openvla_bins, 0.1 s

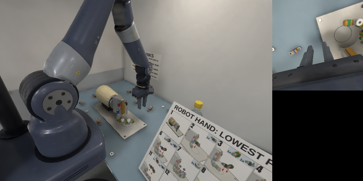R 33 88 711, -3 89 46, -76 28 -59, 27. Base. Camera 500, 3 -89 -46

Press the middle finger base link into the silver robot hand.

134 126 137 127 158 143 61 128 128 128
